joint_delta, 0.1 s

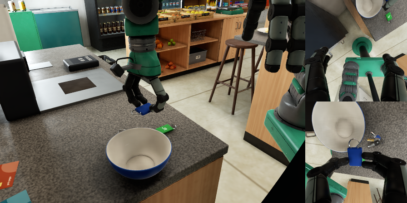R joints 14 8 -24 14 46 31 52, 588 3 120, -4 5 -100, 73 -68 -6, 26, tips 0 -24 130, 12 19 130, -12 19 130. L joints -9 -1 0 19 0 35 96, 406 158 320, 0 0 -100, -5 -100 0, 126, tips 0 75 145, 12 -74 147, -12 -74 147. Camera 542 475 397, 6 -88 -48, -100 -6 -1

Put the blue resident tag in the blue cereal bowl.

R492507500492503501530485t500504498i500498499m500498499
